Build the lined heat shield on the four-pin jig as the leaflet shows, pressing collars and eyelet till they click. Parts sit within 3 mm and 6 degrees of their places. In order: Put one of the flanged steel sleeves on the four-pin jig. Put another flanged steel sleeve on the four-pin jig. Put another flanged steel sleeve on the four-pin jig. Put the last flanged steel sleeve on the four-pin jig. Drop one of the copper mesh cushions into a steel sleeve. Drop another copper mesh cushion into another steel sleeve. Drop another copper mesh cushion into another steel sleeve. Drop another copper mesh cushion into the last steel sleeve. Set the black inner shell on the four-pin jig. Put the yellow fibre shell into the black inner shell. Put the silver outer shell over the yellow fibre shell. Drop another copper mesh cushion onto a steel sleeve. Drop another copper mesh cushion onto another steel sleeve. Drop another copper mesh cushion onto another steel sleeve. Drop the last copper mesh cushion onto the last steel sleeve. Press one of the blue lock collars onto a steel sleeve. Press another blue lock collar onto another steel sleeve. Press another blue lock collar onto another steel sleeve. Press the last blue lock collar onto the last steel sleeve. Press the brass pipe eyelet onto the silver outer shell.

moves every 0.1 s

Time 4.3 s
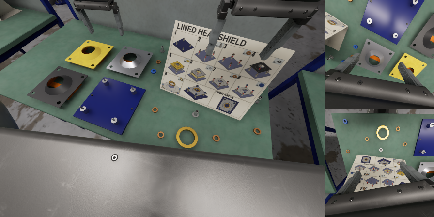C562 R539543307500600500401500513110e597477285 L443565369500600500401500512110e405493320 E507562

hold
R500499500 L500499500
R500495500e500495500 L500495500e500495500
R500490500e500490500 L500490500e500490500
R500485499e500485500 L500485499e499485500
R500482499e500482500 L500482499e499482500
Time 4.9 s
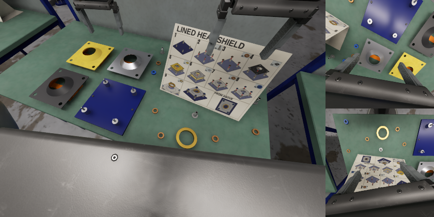C562 R539543308500600500401500513110e597476285 L443565369500600500401500512110e405492320 E507562

R500477500e500478499 L500477499e500478500
R500473500e499476498 L500473500e502476499
R500474500e499476498 L500474500e502476499
R500476499e499477499 L500476500e501477500
R500478500e500478500 L500478500e500478500
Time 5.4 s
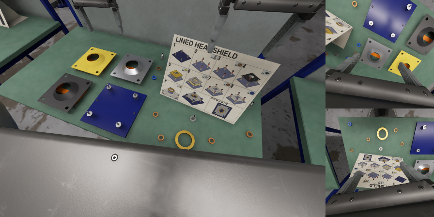C562 R539541307500600500401500513110e597476284 L443563369500600500401500512110e405492320 E507562

R500478500e500479500 L500478500e500478500
R500480500e500479501 L500480500e500479500
R500479500e500479500 L500479500e500479500
R500479500e500479500 L500479500e500479500
R500479500e500479500 L500479500e500479500
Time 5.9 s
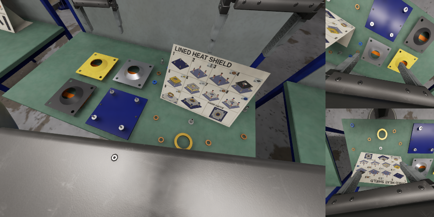C562 R539541308500600500401500513110e597476284 L443563369500600500401500512110e406492320 E507562

R500479499e500479500 L500478500e500479500
R500479500e500479500 L500478500e500479500
R500479500e500479500 L500479500e500479500
R500480500e500479501 L500480500e500480500
R500479500e500479500 L500479500e500479500
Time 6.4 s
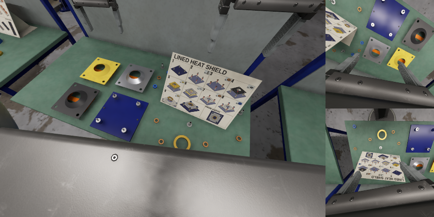C562 R539541308500600500401500513110e597475284 L443563369500600500401500512110e406491320 E507562

R500479500e500479500 L500479500e500479500
R500478499e500478500 L500478500e500478500
R500478499e500478500 L500478499e500478500
R500478500e500479500 L500478499e500479500
R500479500e500480500 L500479500e500480500
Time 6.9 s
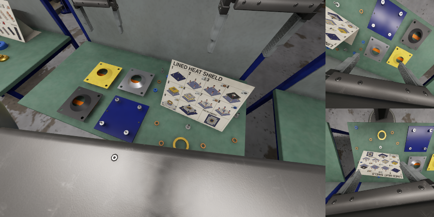C562 R539541307500600500401500513110e597476284 L443563369500600500401500512110e406492320 E507562

R500481500e500480501 L500481500e500480500
R500480500e500479500 L500480500e500479500
R500478500e500478500 L500478500e500479500
R500478499e500478500 L500478500e500479500
R500480499e501480501 L500480499e499480501
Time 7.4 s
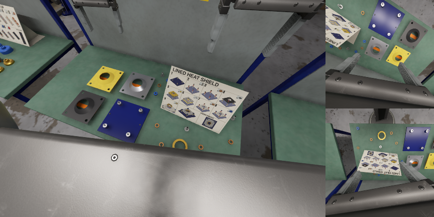C562 R538541307500600500401500513110e597476284 L443563369500600500401500512110e406492320 E507562

R500483500e501481503 L500483499e498481501
R500487500e502484503 L500488500e498484501
R500493500e501490502 L500493501e499490501
L500497500
hold
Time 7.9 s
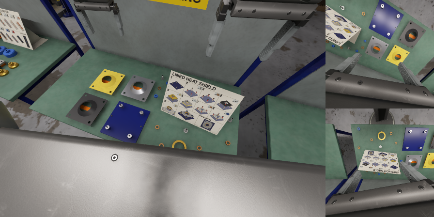C562 R538544307500600500401500513110e597478285 L443565369500600500401500512110e405494320 E507562

hold
hold
R502503506500504500500e500498498 L500501500500504500500
R503508513500508500500e499497497 L499503501500508500500e501497498
R505513522500512500500e497498498 L498505502500512500500e503494496
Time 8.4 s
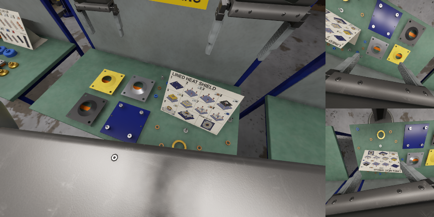C562 R539545310500600500402500518110e597477285 L443566369500600500402500518110e405493320 E507562

R507518529500516500500e495498500 L497506503500516500500e503492495
R508520532500518500500e494498502 L497507504500518500500e503492496
R508521532501518500500e492498504 L497507504500519500500e502496497
R508521532501519500500e490500505 L496508503500519500500e501499499
R508521533501519500500e491504510 L496508503500518500500
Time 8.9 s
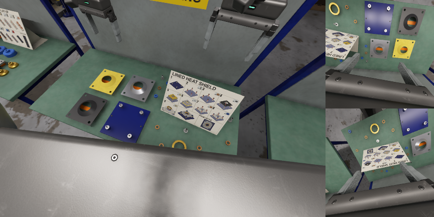C562 R543555325500600499411500547110e593476286 L441569371500600500412500547110e406491319 E507562

R508520533501519500500e493510516 L497507503500518500500
R508521533501519500500e495515520 L497508503500519500500e497505503
R508522533500519500500e494517521 L497508503500519500500
R508522533500519500500 L497508504500518500500
R508521533501518500500 L497508503500518500500
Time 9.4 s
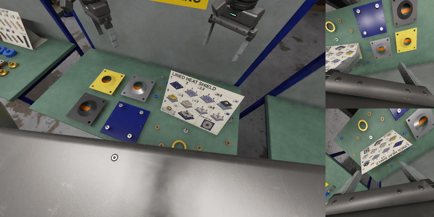C562 R548567344500600499434501575110e589484296 L439574372500600500434500575110e406492320 E507562

R508521532501518500500 L497507502500519500500
R508520531501518500500 L496507502500518500500
R507520530501518500500 L497507503501517500500
R505515523501514500500 L498505502501514500500e497506503
R504510516500510500500 L498503501500510500500e496507503
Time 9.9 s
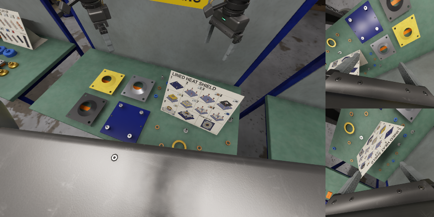C562 R551577358500600500459500591110e585493305 L438577374500600500459500591110e405494321 E507562

R502505508 L499502500
R501502503
R500500500501500500500 L500499499500500500500
hold
hold
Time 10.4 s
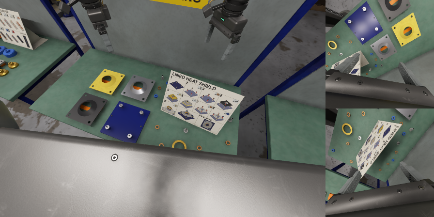C562 R552578360500600500461500592110e585495307 L437578374500600500461500592110e405495322 E507562

hold
hold
B500500502
B500500510
B500500521
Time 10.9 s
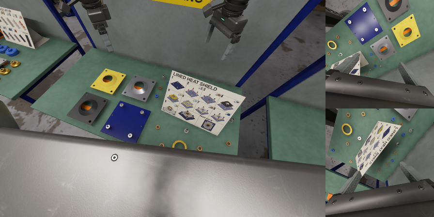C562 R552578360500600500461500592110e585495306 L437578374500600500461500592110e405495322 E507562

L498500499 B500500532
R497500500 B500500542
B500500552
R497500500 L497500500 B500500560
R498499500 B500500566
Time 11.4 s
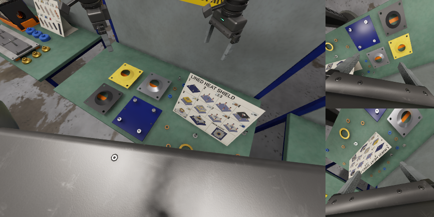C562 R551578360500600500461500592110e587495304 L437578374500600500461500592110e407495323 E507562

B500500571
B500500575
L499500498 B500500578
R499500499 B500500580
B500500580
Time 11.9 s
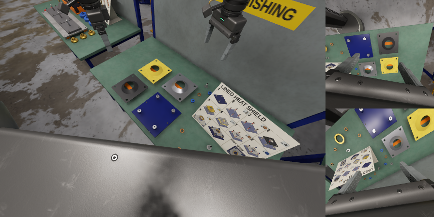C562 R551578360500600500461500592110e587495304 L437578374500600500461500592110e407495324 E507562

B500500577
B500500574
R501499499 L502499499 B500500568
R502499499 B500500562
B500500554
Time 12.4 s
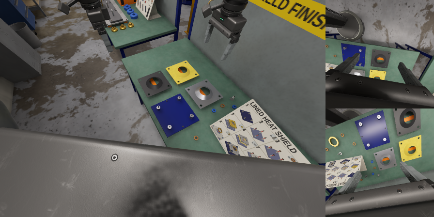C562 R551578360500600500461500592110e586495305 L437578374500600500461500592110e407495323 E507562

B500500545
B500500535
R502500499 L502500500 B500500524
R503500499 L503499500 B500500514
R504500499 L504499500
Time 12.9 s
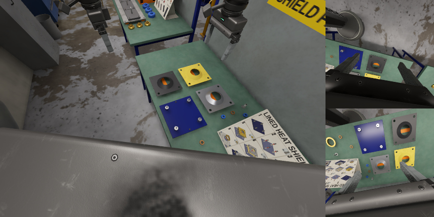C562 R552577360500600500461500592110e585495307 L437578374500600500461500592110e405495321 E507562

hold
hold
hold
hold
hold
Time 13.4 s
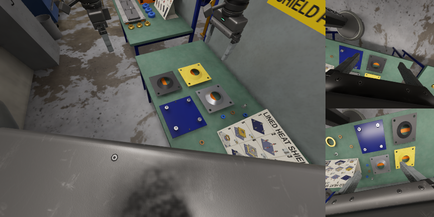C562 R552578360500600500461500592110e585495306 L438578374500600500461500592110e405495321 E507562

E493498
E473493
E448487
E435484
E444486
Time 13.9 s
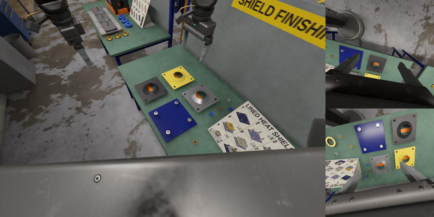C560 R530578366500600500446500584110e571495320 L415578361500600500446500584110e391496304 E497560

hold
hold
hold
hold
hold
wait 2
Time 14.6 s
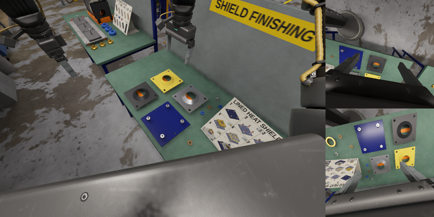C558 R514579369500600500437500577110e560496327 L400579350500600500436500577110e383496290 E490558

R508507501500504500460
R516516503500508501460
R528526506499512502460
R536532508499516502460
R540538509499518502460
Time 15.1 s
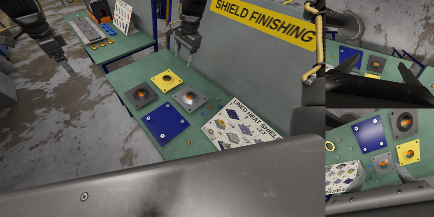C558 R524588371498600499450500587074e571502331 L400579350500600500436500577110e384496291 E490558

R539538509499518503466
R539538508499519503500
R539537508499519502500
R539537508499519502500
R538537508500518502500
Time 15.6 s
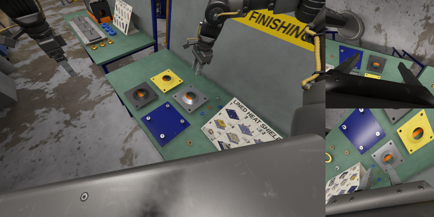C558 R543608375493600499481500598040e588517333 L400579350500600500436500577110e384496291 E490558

R540538509500518502500e534535498
R540538509500518503500
R540538509500519503500
R539537509501519502500
R538537508501518502500
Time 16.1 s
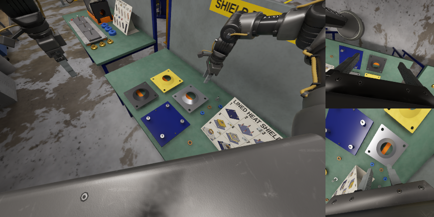C558 R562625379489599501510500599040e602533331 L400579350500600500436500577110e383496290 E490558

R538537509501518502500
R539537509501518502500
R540538509501519502500
R540538509502519502500
R540538509502519502500
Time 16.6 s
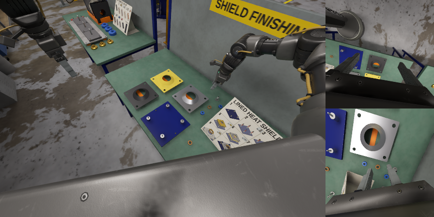C558 R582645383487599506542500591040e611547328 L400579350500600500436500577110e384496290 E490558

R539537510502518502500
R539537510502518502500
R538536509502518502500
R537535509502518502500
R529528507502514502500
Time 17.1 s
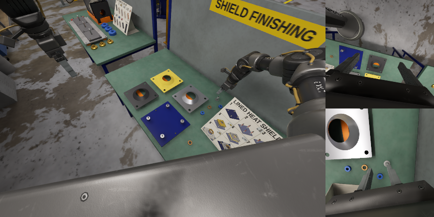C558 R604666389486598514571500570040e612563326 L400579350500600500436500577110e384496290 E490558

R520519505501510501500
R510510503501505500500
hold
R500500501
hold
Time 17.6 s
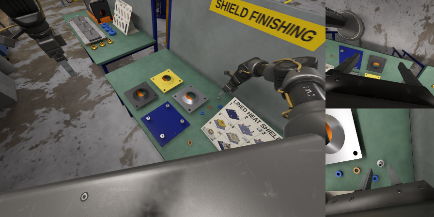C558 R610671390487598516577500564040e610568326 L400579350500600500436500577110e384496290 E490558

hold
hold
hold
hold
hold
hold
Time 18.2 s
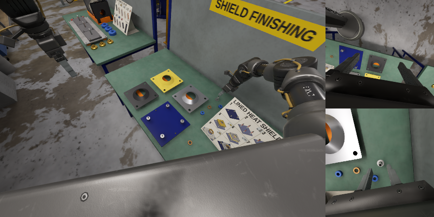C558 R610671390487598516577500564040e610568326 L400579350500600500436500577110e384496290 E490558

R499511500
R499523500
R498532500
R500533501
R500530501
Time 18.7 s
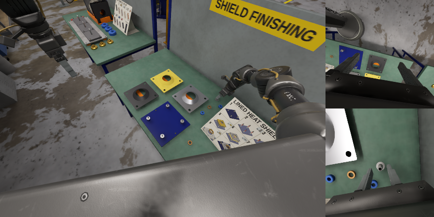C558 R609684390487598516577500564040e602579327 L400579350500600500436500577110e383496290 E490558

R500524500
R499513500
hold
hold
R501500500500500500460
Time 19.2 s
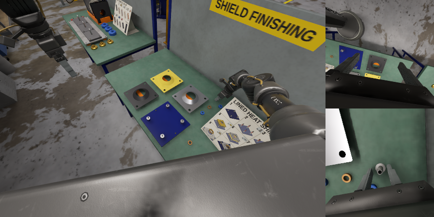C558 R609688390487598516577500564040e595587327 L400579350500600500436500577110e384496291 E490558

hold
hold
hold
hold
hold
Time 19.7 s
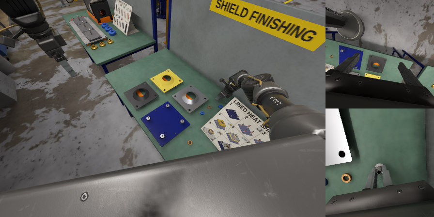C558 R609689390487598516577500564015e595588327 L400579350500600500436500577110e384496290 E490558

R500498500
R500489500
R498477500
R489464497
R477458494500500501500
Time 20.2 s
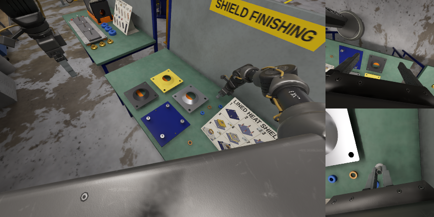C558 R606678390487598516577499564015e604577326 L400579350500600500436500577110e383496290 E490558

R463461491
R453469489
R447476489
R446480489e498484505
R445485487
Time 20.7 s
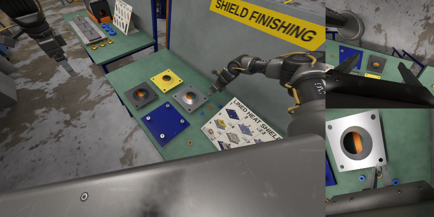C558 R585665385487598517577500564015e612563325 L400579350500600500436500577110e384496291 E490558

R446488486
R446491485
R444492485
R444495485
R443496486
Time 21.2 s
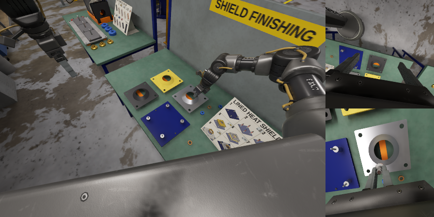C558 R554661378486598516577500564015e604562330 L400579350500600500436500577110e383496291 E490558

R444497486
R444498486e465502515
R444501486
R444502487
R444504487
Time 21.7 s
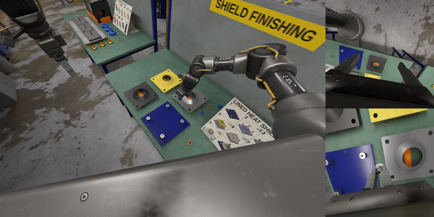C558 R525661371486598516577500564015e587564337 L400579350500600500436500577110e384496291 E490558

R448505488
R458505490
R471504493
R485502496
R494501498
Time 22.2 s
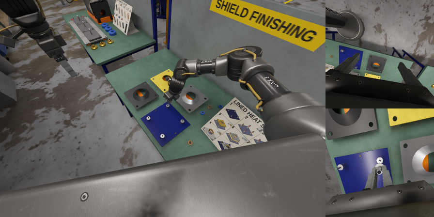C558 R509663367487598516577500564015e571567340 L400579350500600500436500577110e384496290 E490558

hold
hold
hold
hold
hold
hold
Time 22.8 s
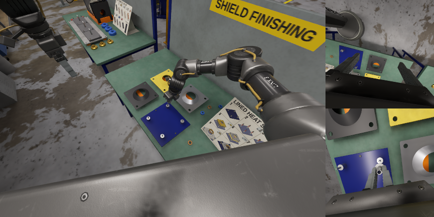C558 R509663367486598516577500564015e571568340 L400579350500600500436500577110e384496290 E490558

hold
R497508504
R494517507
R494523506
R496522504
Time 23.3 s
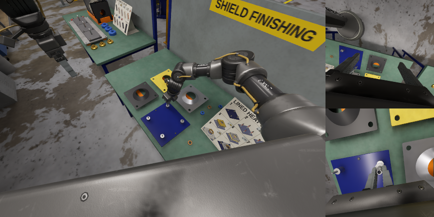C558 R507669370486598516577500564015e567571340 L400579350500600500436500577110e384496290 E490558

R498517502
R499513501
R501513500
R501515500
R500512499
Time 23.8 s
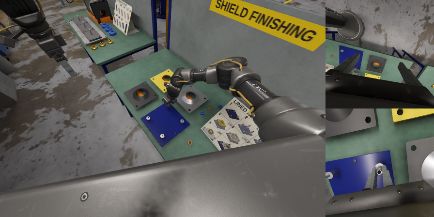C558 R507677370486598516577500564015e564577338 L400579350500600500436500577110e383496291 E490558

hold
R500501500
hold
hold
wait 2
R500499500500500500517
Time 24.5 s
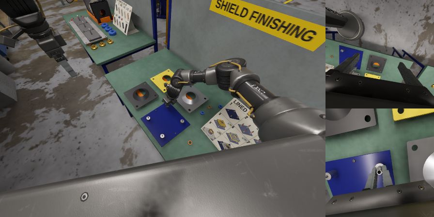C558 R507678370486598516577500564015e564578338 L400579350500600500436500577110e384496290 E490558

hold
hold
hold
R500500500
hold
R500495500
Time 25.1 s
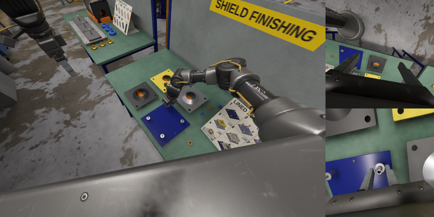C558 R507678370486598516577500564032e564578338 L400579350500600500436500577110e384496291 E490558

R500485499
R504472500500500500508
R511462502e515471507
R524464505499499499500e523470505
R540475507498498498500
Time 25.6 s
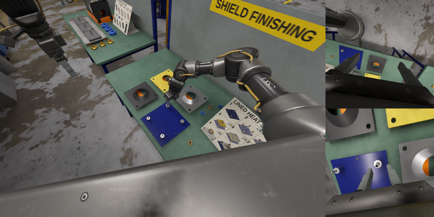C558 R512665371487598516577500564040e571567340 L400579350500600500436500577110e384496291 E490558

R551488508497498498500
R554494509497498498500
R554495510498498498500
R553495510498498498500
R554494509498497498500
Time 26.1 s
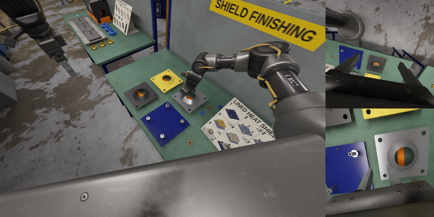C558 R538660375489599512574500567040e589562337 L400579350500600500436500577110e383496290 E490558

R554494509498497498500
R555496508498498498500
R554497507498498498500
R555498506498498498500
R555499504498498498500
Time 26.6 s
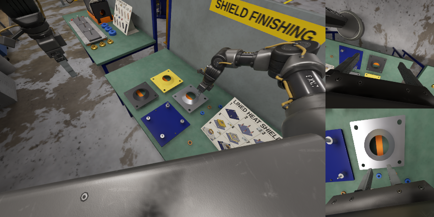C558 R566658379492599508571500570040e603558332 L400579350500600500436500577110e383496290 E490558

R555501502498498498500
R554502500499498498500
R554504497499499498500e518496490
R555505494498499498500
R553507489498498498500
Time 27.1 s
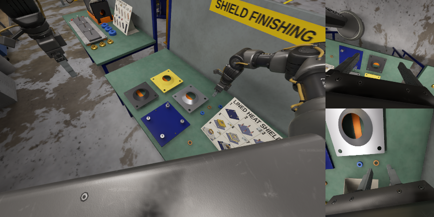C558 R591660379495600505570500572040e613557326 L400579350500600500436500577110e384496291 E490558

R551510483499498498500
R547513477499498498500
R544514471499498498500
R540515466498498498500
R535516463498498498500
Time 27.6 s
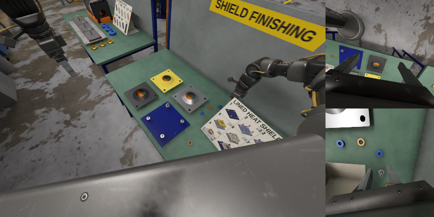C558 R617666366498600502567500575040e625559316 L400579350500600500436500577110e383496291 E490558

R528515466499498498500
R520511474
R512506485
R506503493499500500500
R501501498
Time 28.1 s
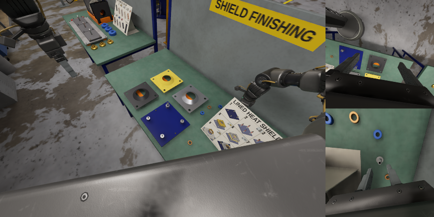C558 R627671354500600500565500576040e631560309 L400579350500600500436500577110e383496291 E490558

hold
hold
R500500500
hold
hold
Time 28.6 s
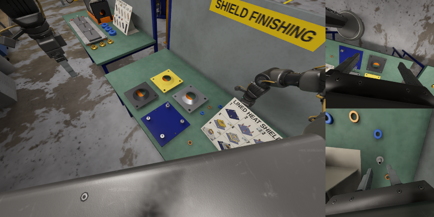C558 R627672354500600500565500576040e631560309 L400579350500600500436500577110e383496291 E490558

hold
hold
hold
R500507500
R500515500
R500523499
